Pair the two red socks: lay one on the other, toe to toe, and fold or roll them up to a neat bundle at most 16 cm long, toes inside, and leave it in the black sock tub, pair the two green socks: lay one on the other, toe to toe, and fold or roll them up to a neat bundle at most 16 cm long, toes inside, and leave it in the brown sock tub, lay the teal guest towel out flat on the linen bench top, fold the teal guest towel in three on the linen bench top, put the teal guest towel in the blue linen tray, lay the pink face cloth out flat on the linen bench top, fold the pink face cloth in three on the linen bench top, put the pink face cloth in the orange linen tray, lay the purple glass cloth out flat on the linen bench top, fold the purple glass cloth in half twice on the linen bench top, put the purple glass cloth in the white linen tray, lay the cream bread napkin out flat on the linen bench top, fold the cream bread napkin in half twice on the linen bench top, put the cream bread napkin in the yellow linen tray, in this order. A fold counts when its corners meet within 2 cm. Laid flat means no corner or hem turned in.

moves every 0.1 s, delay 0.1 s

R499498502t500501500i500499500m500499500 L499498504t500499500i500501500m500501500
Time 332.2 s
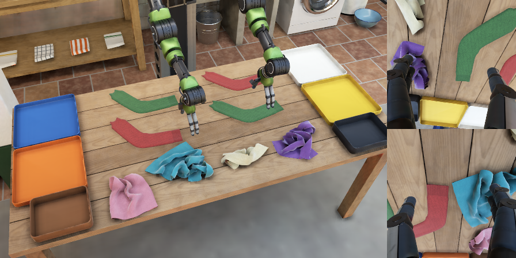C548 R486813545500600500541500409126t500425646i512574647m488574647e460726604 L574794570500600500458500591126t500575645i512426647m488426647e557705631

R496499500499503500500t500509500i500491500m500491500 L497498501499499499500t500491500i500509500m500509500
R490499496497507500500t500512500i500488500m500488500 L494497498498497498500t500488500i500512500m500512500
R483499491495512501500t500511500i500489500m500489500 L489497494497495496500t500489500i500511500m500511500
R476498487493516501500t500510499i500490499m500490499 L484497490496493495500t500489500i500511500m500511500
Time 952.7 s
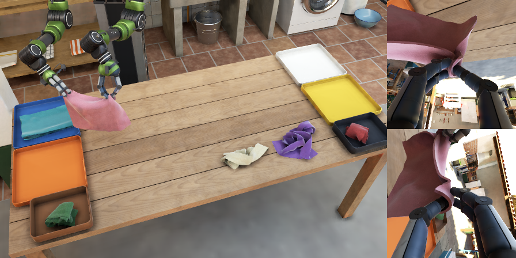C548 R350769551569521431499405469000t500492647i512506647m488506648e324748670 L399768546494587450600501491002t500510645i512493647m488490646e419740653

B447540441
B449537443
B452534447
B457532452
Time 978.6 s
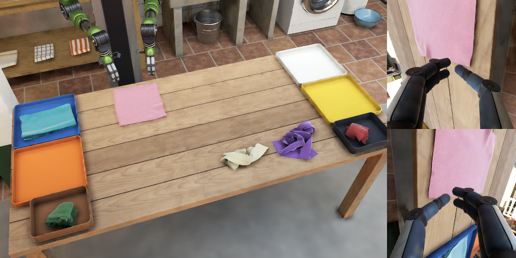C548 R382828641536576447543435437004t500489646i512510647m488510647e316769728 L433827655505577436495564577009t500516647i512490647m488490647e430770763

Lt500509502
Lt500509502
Lt500509502
Lt500509501
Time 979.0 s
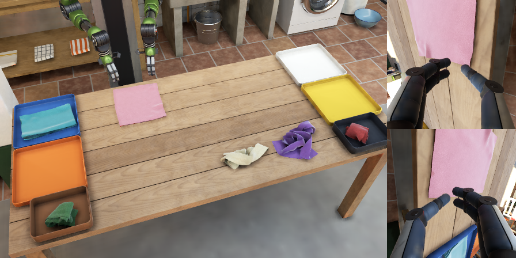C548 R382828641536576447543435437004t500489646i512510647m488510647e316769728 L433827655505577436495564577020t500527649i512490647m488490647e430770763

Lt500509501
Lt500509501
Lt500509500
Lt500509500
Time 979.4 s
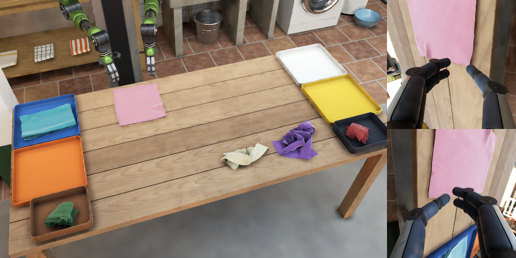C548 R382828641536576447543435437004t500489646i512510647m488510647e316769728 L433827655505577436495564577030t500538651i512490647m488490647e430770763

Lt500509500
Rt500497499 Lt500509500
Lt500509499
Rt500492503 Lt500509499
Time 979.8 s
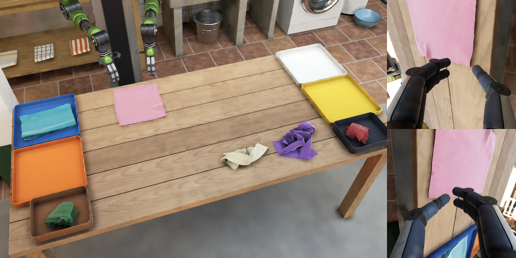C548 R382828641536576447543435437005t500488645i512510647m488510647e316769728 L433827655505577436495564577041t500548651i512490647m488490647e430770763

Rt500492503 Lt500509499
Rt500492502 Lt500509498
Rt500491502 Lt500509498
Rt500491502 Lt500509498
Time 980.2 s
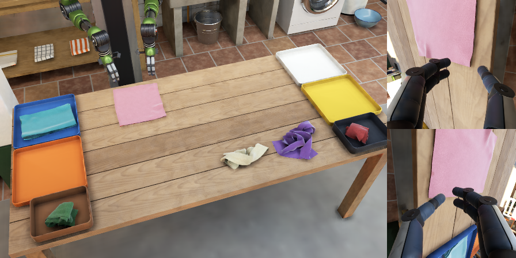C548 R382828641536576447543435437014t500479648i512510647m488510647e316769728 L433827655505577436495564577052t500559649i512490647m488490647e430770763

Rt500491502 Lt500509498
Rt500491501 Lt500509497
Rt500491501 Lt500509497
Rt500491501 Lt500509497
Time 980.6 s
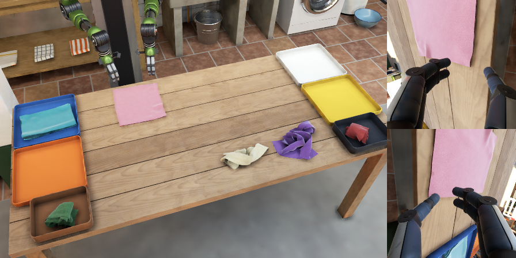C548 R382828641536576447543435437025t500468650i512510647m488510647e316769728 L433827655505577436495564577063t500570646i512490647m488490647e430770763

Rt500491500 Lt500509496
Rt500491500 Lt500508496
Rt500491500 Lt500507497
Rt500491500
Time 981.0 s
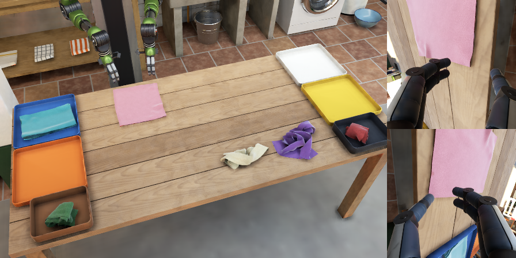C548 R382828641536576447543435437036t500457650i512510647m488510647e316769728 L433827655505577436495564577073t500580642i512490647m488490647e430770763

Rt500472495 Lt500509496
R499500500t500472494 L500500500t500510495
R499501500501500501500t500472492 L500502498501501500500
R499502499501501501500t500480492 L501504497
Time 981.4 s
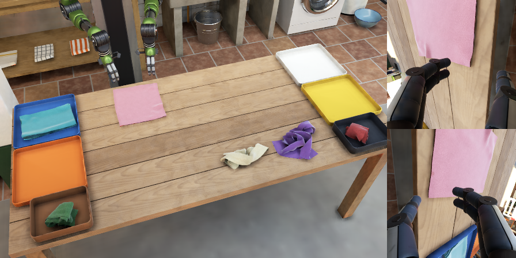C548 R382828641536576447543435437063t500430646i512510647m488510647e316769728 L433827655505577436495564577084t500591637i512490647m488490647e430770763

R499503498501501501500t500484493 L501505496502501500500t500501499
R499503497501501501500t500488494 L501506495502501500500
R499503497502501501500t500491495 L501505495502501500500
R499502498 L501505496
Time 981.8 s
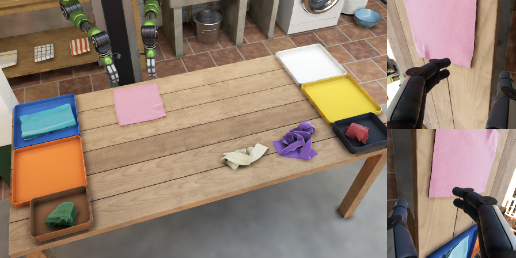C548 R382829640535578447543437435082t500411638i512510647m488510647e317770727 L433829653504578438496562578086t500593636i512490647m488490647e430770761

R499501499501501501500t500497498 L501503497501501500500
R499501500
hold
hold
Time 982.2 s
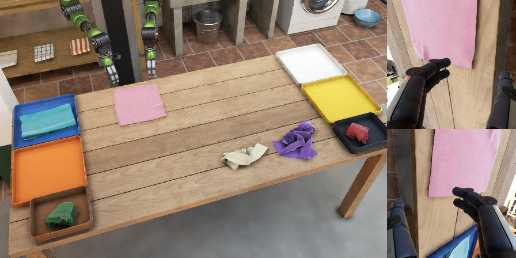C548 R381830640534579448543438434086t500407636i512510647m488510647e318770726 L433830652503579439497561579086t500593635i512490647m488490647e430770759

hold
R500504501 L500504501
R500509501 L500509501
R500516500 L500516501
R500520500 L500520501
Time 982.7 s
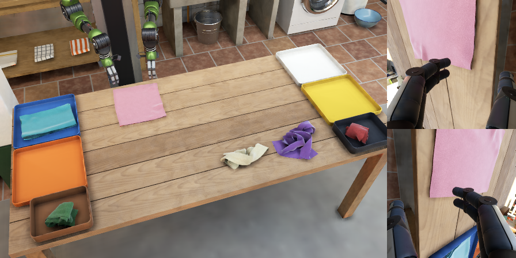C548 R381832640533579448543438434086t500407635i512510647m488510647e318770725 L433832652503579439497561579086t500593635i512490647m488490647e430770758

R500523500 L500523501
R500524501 L501524502
R501525501 L501525502
R501524501 L500524502
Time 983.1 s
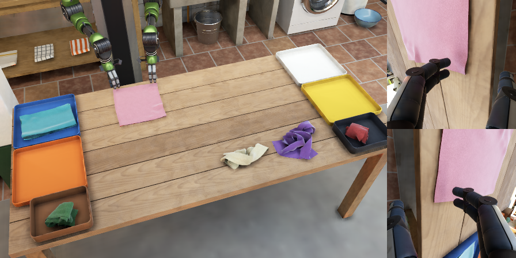C548 R382839639533579448543438434086t500407635i512510647m488510647e319770724 L434840652503579439497561579086t500593635i512490647m488490647e430770758

R501520500 L500520502
R500515500 L500515502
R499509501 L500509502
hold
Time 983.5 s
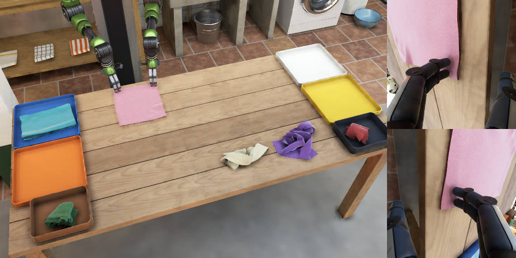C548 R382846639534579448543438434086t500407635i512510647m488510647e320770723 L434846652503579439497561579086t500593635i512490647m488490647e430770757

Li500501500m500501500
Lm500501500
hold
hold
R499501503499500499500 L499502504499500500500
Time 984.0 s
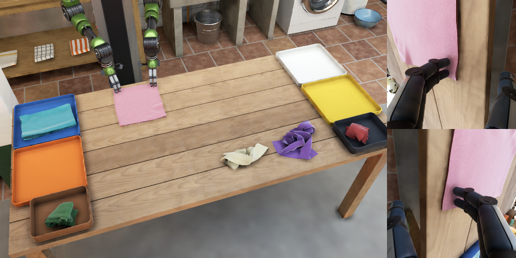C548 R382846639534578448543438434087t500407635i512511647m488511647e320770723 L434846653503579438497562579087t500593635i512489647m488489647e430770757

R498501506498500498500 L497502508497500500500
R497502511496500497500 L496502513495500500500
R496502514494500496500 L495502518493500500500
R495502516493500496500 L494502521492500500500
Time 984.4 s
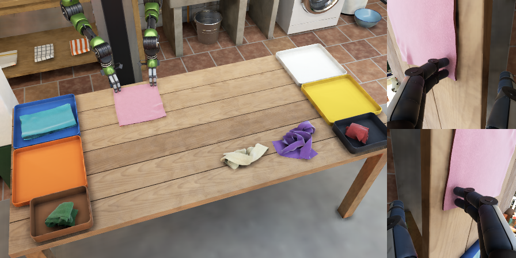C548 R382847641535576446541435436088t500407635i512512647m488512647e318770725 L433847654503576435497565576088t500593635i512487647m488488647e430770759

R494501517492500495500 L494502523491500500500
R494501517492500495500 L494502523491500500500
R494501517492500495500 L494502522491500499500
R495501516493500495500 L494502521492500499500
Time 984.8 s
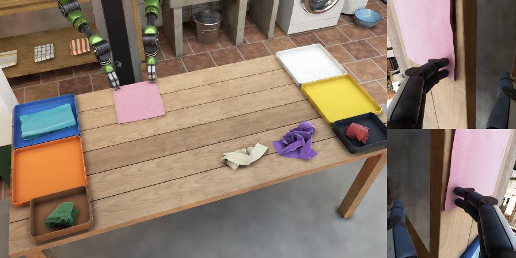C548 R380847646539569440538428442088t500407635i512512647m488512647e313769731 L431847661504569428497572569088t500593635i512488647m488488647e430769769

R495501515493500496500 L495502519492500499500
R496501512494500496500 L496502516494500500500
R497500509 L496502513495500500500
R498500506497500498500
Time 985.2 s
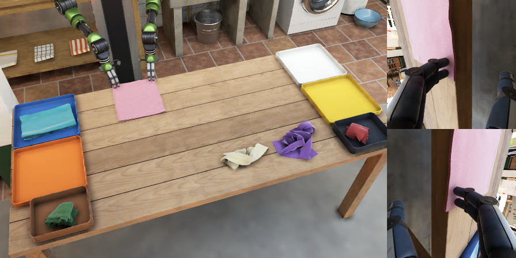C548 R379847650542563435534422447088t500407635i512512647m488512647e307767736 L430847666504563423497577563088t500593635i512488647m488488647e431767777

hold
hold
hold
hold
Lt500487508
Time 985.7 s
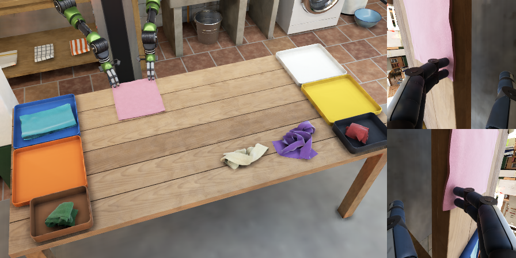C548 R378847651543561434533421449087t500407635i512511647m488511647e305766737 L429847667504562421497579562088t500593635i512488647m488488647e431766779

Lt500488507
Lt500483509
Lt500472510
Lt500472509
